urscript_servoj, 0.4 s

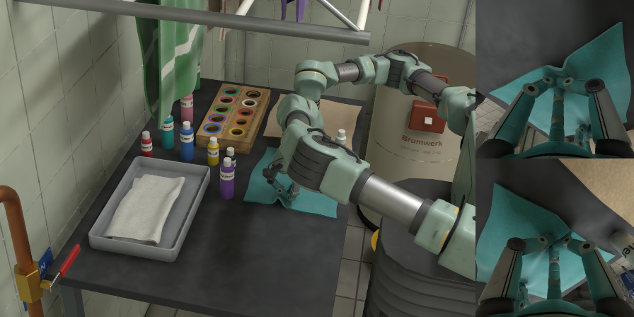R joints 76 60 -72 108 -136 120 6, 458 -340 14, 0 1 -100, -100 0 0, 1, tips 0 -11 143, 0 5 139, -9 4 143. L joints 100 -14 -106 70 -100 90 53, 462 -163 16, 0 -1 -100, 100 -1 0, 0, tips 0 11 142, 2 2 146, -7 5 147. Torso joints 173. Base. Camera 314 1123 1027, 18 -80 -57, -97 -23 3
servoj([1.3318, 1.0497, -1.2607, 1.8821, -2.3678, 2.0958, 0.0964]) # right
rq_move(253) # right
set_thumb([0.000, -0.011, 0.143]) # right
set_index([0.000, 0.005, 0.139]) # right
set_middle([-0.009, 0.004, 0.143]) # right
servoj([1.7507, -0.2360, -1.8549, 1.2220, -1.7530, 1.5762, 0.9189]) # left
rq_move(255) # left
set_thumb([0.000, 0.011, 0.142]) # left
set_index([0.002, 0.002, 0.146]) # left
set_middle([-0.007, 0.005, 0.147]) # left
set_torso([0.173])
set_base([0.000, 0.000, 0.0000])

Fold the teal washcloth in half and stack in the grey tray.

servoj([1.3276, 1.0535, -1.2653, 1.8796, -2.3746, 2.0935, 0.0970]) # right
rq_move(219) # right
set_thumb([0.000, 0.012, 0.128]) # right
set_index([-0.018, -0.010, 0.122]) # right
set_middle([0.018, -0.011, 0.119]) # right
servoj([1.7756, -0.2473, -1.8552, 1.2000, -1.7406, 1.6069, 0.9035]) # left
set_thumb([0.000, 0.015, 0.144]) # left
set_index([0.007, -0.004, 0.143]) # left
set_middle([-0.007, -0.002, 0.142]) # left
set_base([0.000, 0.000, 0.0001])
